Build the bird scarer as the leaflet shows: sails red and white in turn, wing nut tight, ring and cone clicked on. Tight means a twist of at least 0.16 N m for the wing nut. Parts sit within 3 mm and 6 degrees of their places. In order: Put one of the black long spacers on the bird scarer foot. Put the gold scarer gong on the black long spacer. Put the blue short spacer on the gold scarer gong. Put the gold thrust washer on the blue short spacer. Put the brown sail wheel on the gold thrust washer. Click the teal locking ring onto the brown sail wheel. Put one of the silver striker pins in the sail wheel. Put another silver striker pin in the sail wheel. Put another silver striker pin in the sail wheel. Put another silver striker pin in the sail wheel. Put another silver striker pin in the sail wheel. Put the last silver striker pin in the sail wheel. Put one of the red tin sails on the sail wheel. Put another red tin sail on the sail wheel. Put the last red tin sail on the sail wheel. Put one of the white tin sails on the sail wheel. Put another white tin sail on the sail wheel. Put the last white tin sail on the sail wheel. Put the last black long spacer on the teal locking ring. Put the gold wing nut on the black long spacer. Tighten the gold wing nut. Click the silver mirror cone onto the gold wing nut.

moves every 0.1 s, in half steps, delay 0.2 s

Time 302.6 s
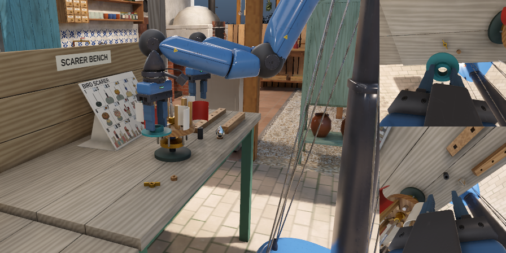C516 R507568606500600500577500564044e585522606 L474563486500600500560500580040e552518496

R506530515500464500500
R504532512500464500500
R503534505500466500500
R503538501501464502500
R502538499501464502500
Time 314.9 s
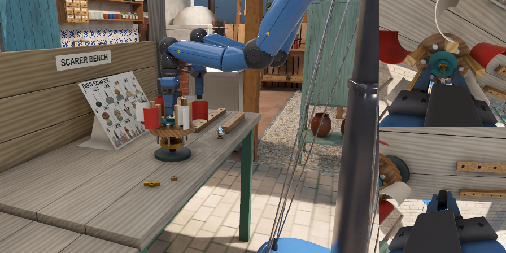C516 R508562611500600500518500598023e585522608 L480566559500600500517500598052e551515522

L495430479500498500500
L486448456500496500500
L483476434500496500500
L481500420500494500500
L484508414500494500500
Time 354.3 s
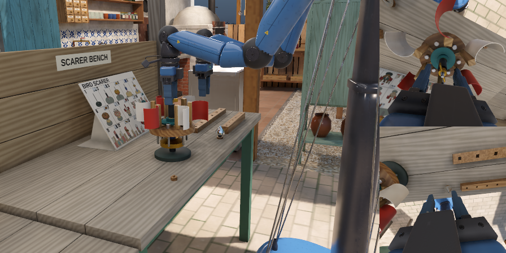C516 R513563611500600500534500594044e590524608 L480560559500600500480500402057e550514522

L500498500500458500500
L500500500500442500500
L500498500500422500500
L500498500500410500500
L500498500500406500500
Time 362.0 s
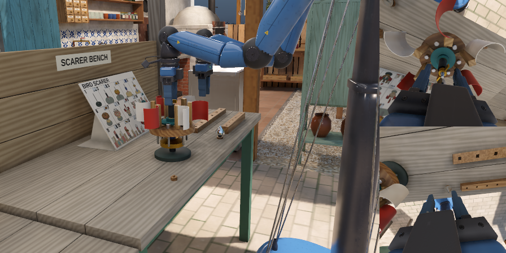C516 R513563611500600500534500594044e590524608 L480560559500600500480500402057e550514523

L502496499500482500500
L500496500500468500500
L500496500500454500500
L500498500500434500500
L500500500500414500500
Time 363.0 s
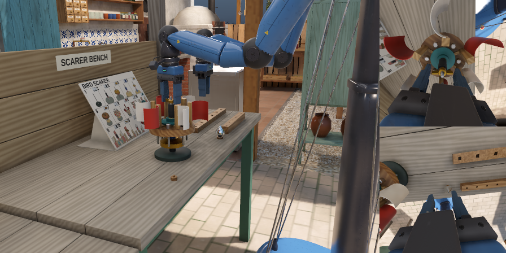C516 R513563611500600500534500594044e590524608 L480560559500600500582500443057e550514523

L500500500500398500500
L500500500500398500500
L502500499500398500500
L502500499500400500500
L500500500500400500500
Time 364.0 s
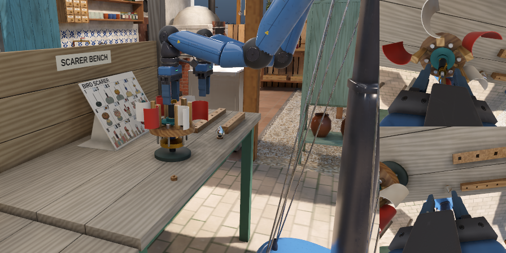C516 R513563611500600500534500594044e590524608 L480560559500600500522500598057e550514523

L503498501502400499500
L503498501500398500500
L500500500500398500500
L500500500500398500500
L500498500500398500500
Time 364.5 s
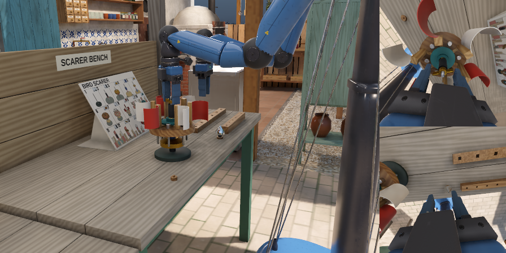C516 R513563611500600500534500594044e590524608 L481560559500600500431500573057e550514522

L500498500500400500500
L500500500500400500500
L502500499500398500500
L502498499500398500500
L500498500500406500500
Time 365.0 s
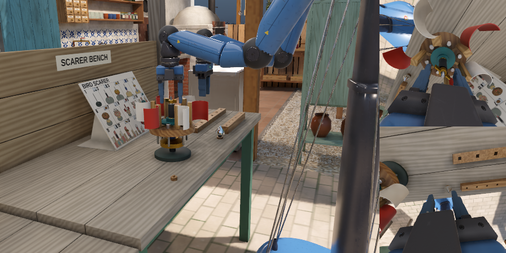C516 R513563611500600500534500594044e590524608 L481560559500600500401500483057e551514522

L498500501500418500500
L498500501500438500500
L500498500500460500500
L500498500500480500500
hold
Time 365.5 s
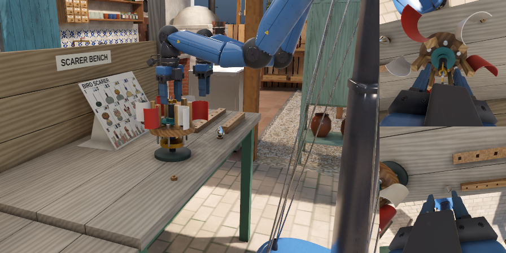C516 R513563611500600500534500594044e590524608 L480560559500600500434500425057e550514523

hold
L500500500500500500460
L500500500500500500460
L500500500500500500460
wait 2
L502498499500500500463
hold
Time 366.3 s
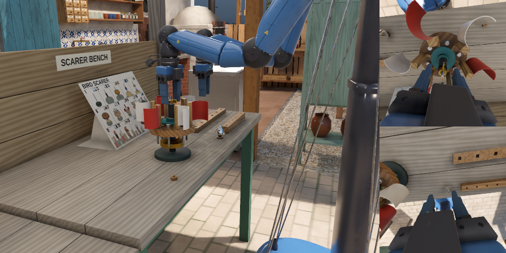C516 R513563611500600500534500594044e590524608 L480560559500600500437500423038e550514523

hold
hold
hold
hold
hold
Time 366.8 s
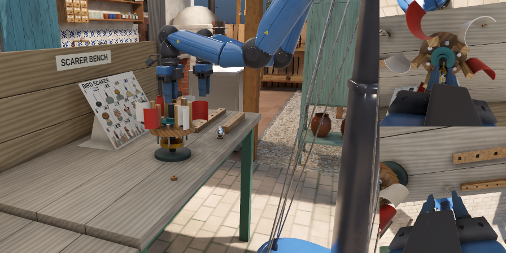C516 R513563611500600500534500594044e590524608 L480560559500600500437500423018e550514523

L500500500500504500500
L500500500500514500500
L500502500500526500500
L500502500500538500500
L500504500500550500500
L500502500500566500500
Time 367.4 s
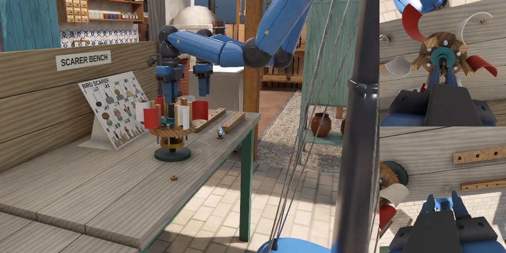C516 R513563611500600500534500594044e590524608 L480560559500600500426500433018e550514523

L500502500500578500500
L500502500500582500500
L500502500500582500500
L500502500500580500500
L500502500500580500500
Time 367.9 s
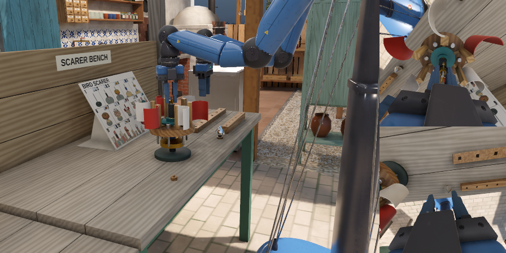C516 R513563611500600500534500594044e590524608 L480560559500600500400500495018e550514523

L500502500500582500500
L500502500501582502500
L500502500501582502500
L500502500500582500500
L500502500500580500500
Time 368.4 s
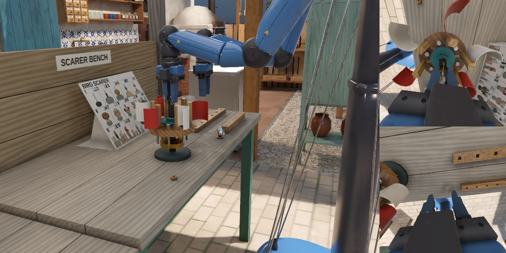C516 R513563611500600500534500594044e590524608 L480560559500600500425500567018e550514523

L500502500500580500500
L498502501500582500500
L498502501500582500500
L498502501500582500500
L498502501500582500500
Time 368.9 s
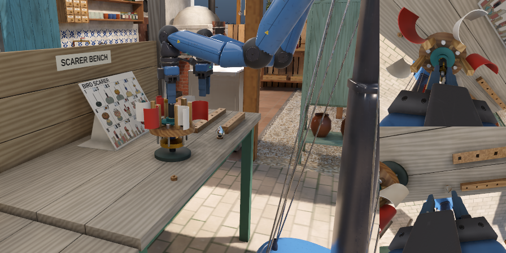C516 R513563611500600500534500594044e590524608 L481560559500600500494500600018e550514523

L498502501500582500500
L498502501500580500500
L498502501500580500500
L498502501500582500500
L498502501500582500500
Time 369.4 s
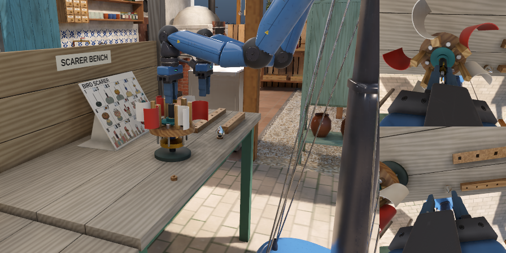C516 R513563611500600500534500594044e590524608 L480560559500600500566500575018e550514523

L498500501500580500500
L498502501500582500500
L499502503500582500500
L499502503500580500500
L499502503500580500500
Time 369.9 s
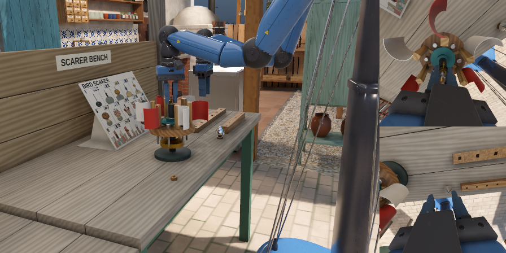C516 R513563611500600500534500594044e590524608 L480560559500600500600500506018e550514523

L501502502500582500500
L501502502500582500500
L501502502500582500500
L501502502500582500500
L501500502500580500500
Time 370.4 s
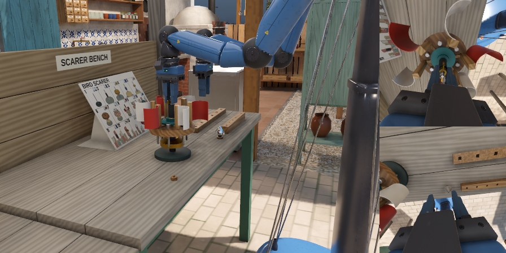C516 R513563611500600500534500594044e590524608 L480560559500600500575500434018e550514523

L501502502500580500500
L501502502500580500500
L501502502500578500500
L501502502500562500500
L501500502500540500500
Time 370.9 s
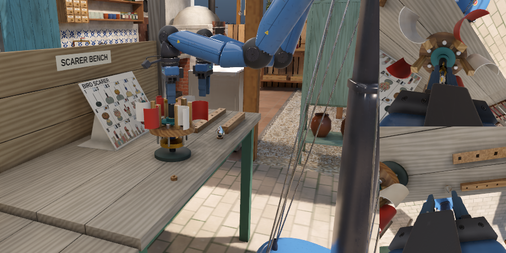C516 R513563611500600500534500594044e590524608 L480560559500600500507500400018e550514523

L500500500500522500500
hold
hold
L500500500500500500539
hold
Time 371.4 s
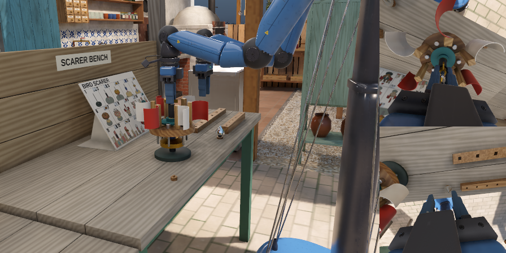C516 R513563611500600500534500594044e590524608 L480560559500600500480500402018e550514523

hold
hold
hold
hold
hold
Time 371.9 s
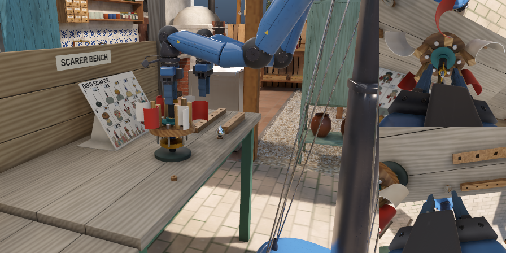C516 R513563611500600500534500594044e590524608 L480560559500600500480500402057e550514523

L503500501500492500500
L503498501500480500500
L500496500500468500500
L499498498500454500500
L500500500500434500500
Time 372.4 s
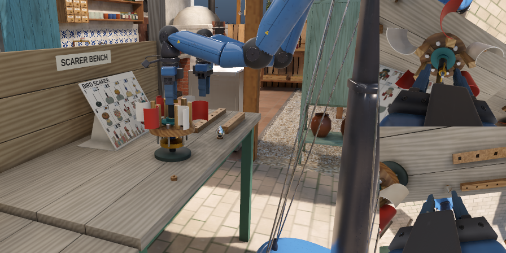C516 R513563611500600500534500594044e590524608 L480560559500600500494500400057e550514523

L501500502500414500500
L501498502500402500500
L500498500500398500500
L500500500500398500500
L499500498500398500500
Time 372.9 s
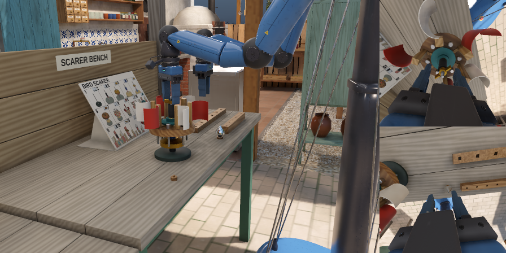C516 R513563611500600500534500594044e590524608 L480560559500600500569500428057e550514523

L499500498500400500500
L500500500500400500500
L503500501500398500500
L503500501500398500500
L500500500500398500500
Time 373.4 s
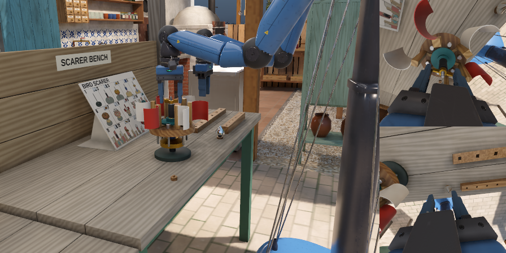C516 R513563611500600500534500594044e590524608 L480560559500600500599500517057e550514523

L500500500500400500500
L500500500502400499500
L500500500502398499500
L500500500500398500500
L500500500500398500500
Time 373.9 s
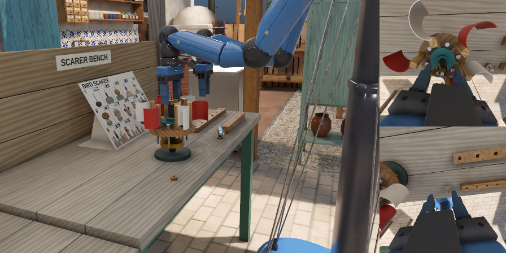C516 R513563611500600500534500594044e590524608 L480560559500600500541499591057e550514523

L502500499500398500500
L502500499500398500500
L500498500500400500500
L500498500500400500500
L500498500500398500500
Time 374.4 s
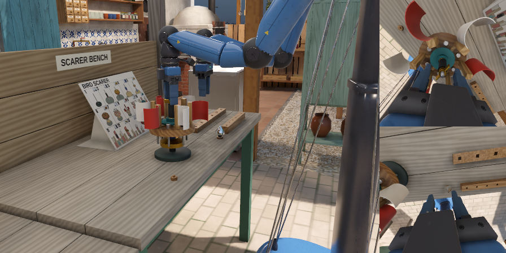C516 R513563611500600500534500594044e590524608 L480560559500600500447500585057e550514523

L500500500500398500500
L500500500500398500500
L500498500500398500500
L500498500500398500500
L502498499500400500500
